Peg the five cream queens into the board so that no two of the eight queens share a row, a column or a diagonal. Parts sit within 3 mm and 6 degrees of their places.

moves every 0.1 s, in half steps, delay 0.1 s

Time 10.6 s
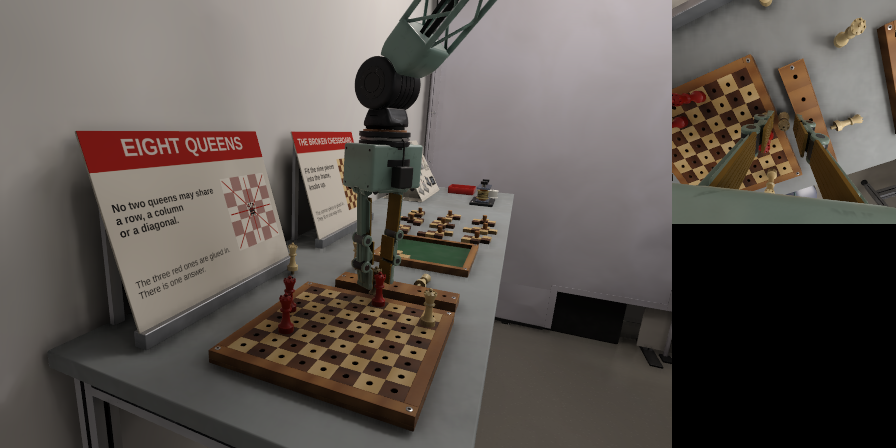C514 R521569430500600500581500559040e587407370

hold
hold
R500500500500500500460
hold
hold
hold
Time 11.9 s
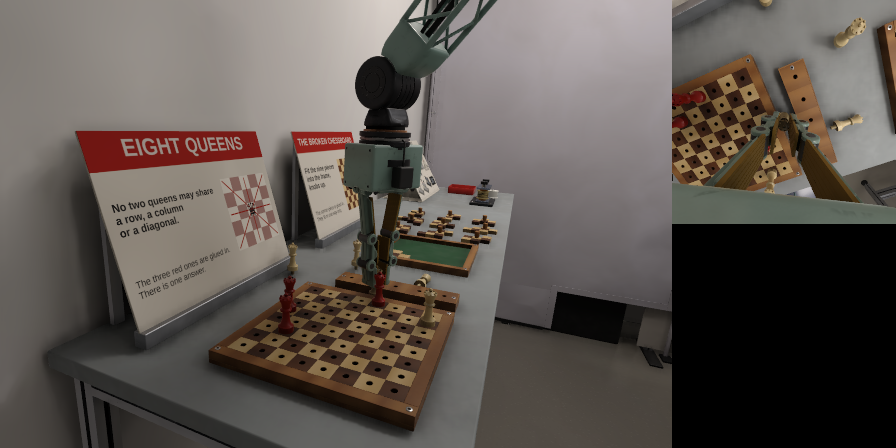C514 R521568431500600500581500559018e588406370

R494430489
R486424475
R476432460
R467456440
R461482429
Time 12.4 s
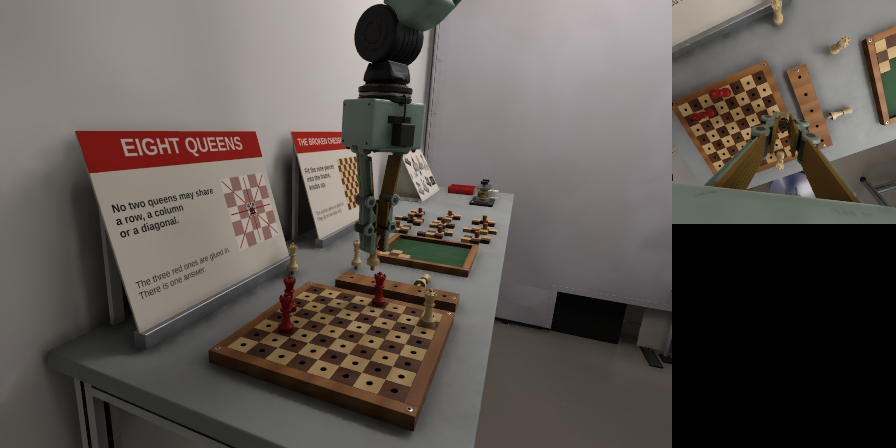C514 R517548423499600500581500559018e589392360

R458512428
R461530436
R472548455
R486558473
R495550491
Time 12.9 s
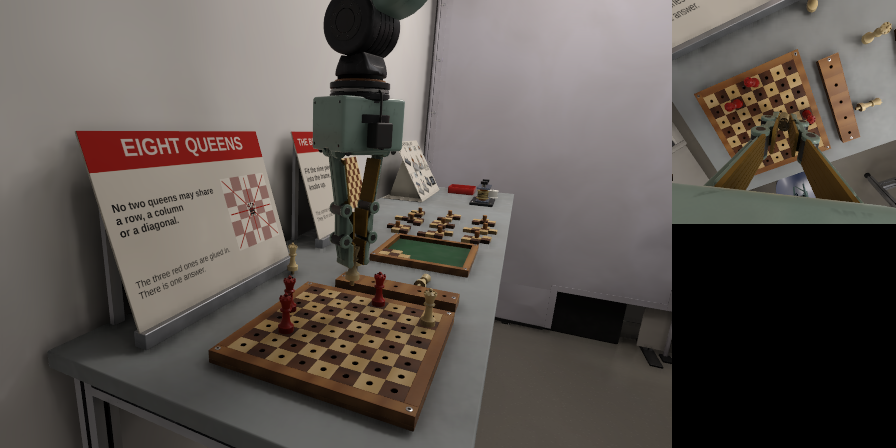C514 R508553407501600501581499559018e582394353

R499532498
R502516499
R500508500
R500502500
hold
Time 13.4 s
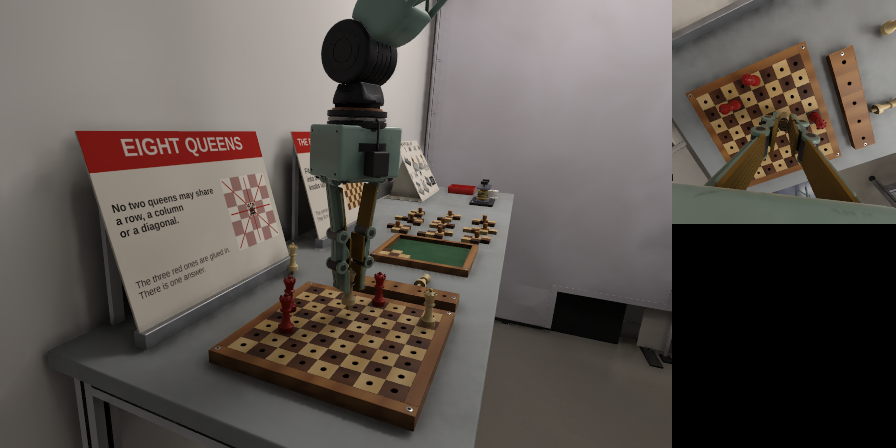C514 R507561406500600500581500559018e579399354

hold
R501502502
R501508502
R501512502
R500510500
R500508500
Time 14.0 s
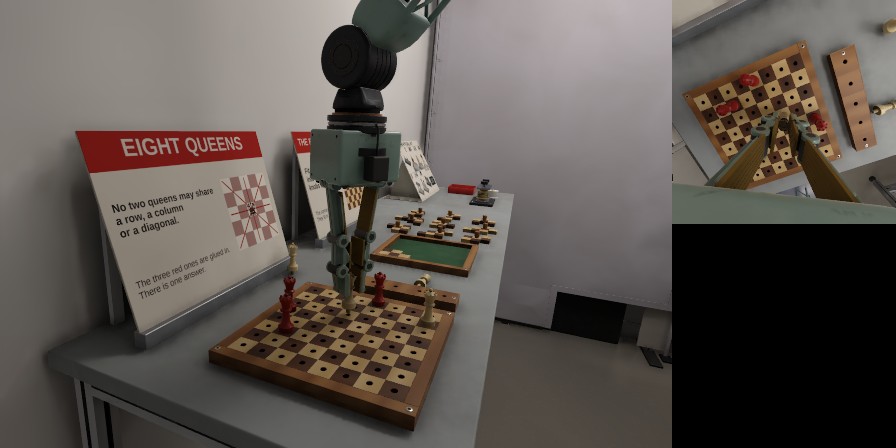C514 R508563406500600500581500559018e579400355

R500510500
R500512500
R500512500
R500512500
R500510500
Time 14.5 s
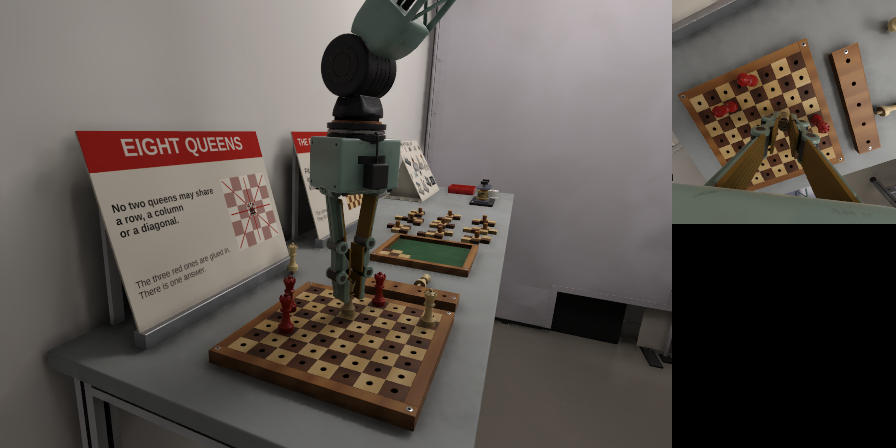C514 R507566406500600500581500559018e578402355

hold
hold
R500500500500500500522
hold
hold
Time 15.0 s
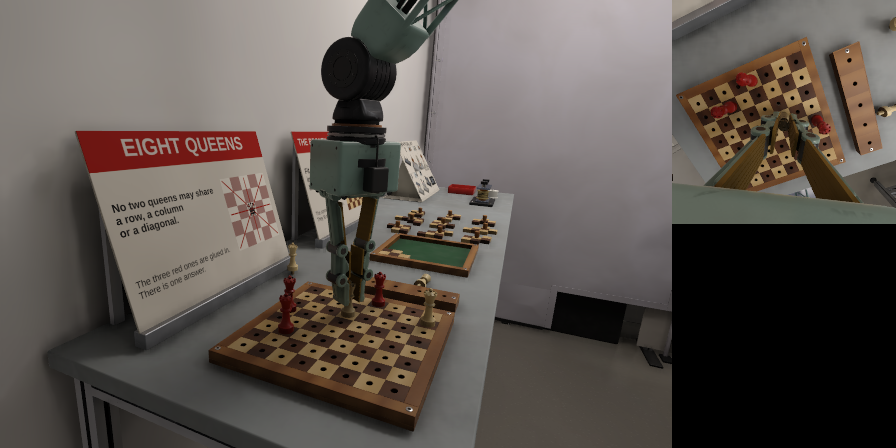C514 R507567406500600500581500559027e578403356

hold
hold
hold
R500494500
R501472502
R502450510
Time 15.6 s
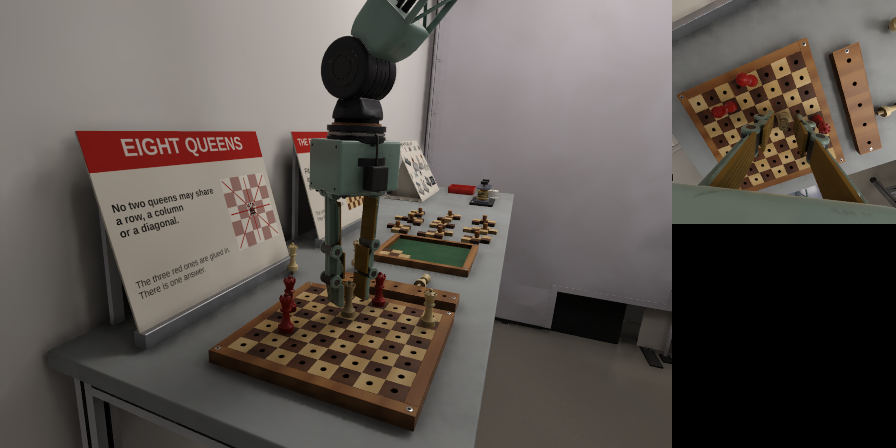C514 R507564407500600500581500559040e579401355

R505436537
R506438566
R508454589
R509474599
R510488607
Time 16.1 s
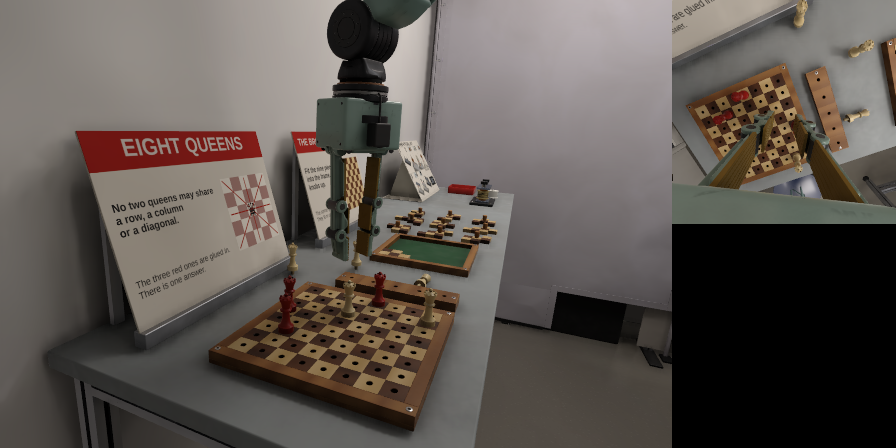C514 R509550425500600499581500559040e585401363

R510492607
R510494607
R510496607
R510498605
R511500603
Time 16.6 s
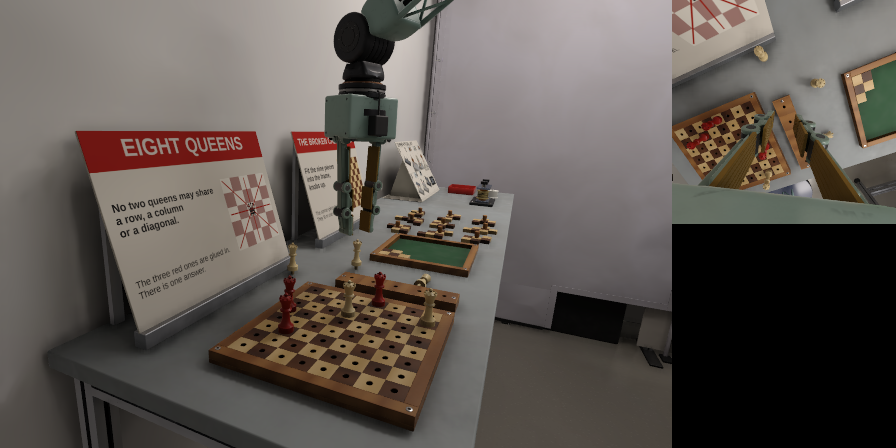C514 R512548454501600498581500559040e589419378

R510506595
R508514585
R504528569
R502540551
R499542526
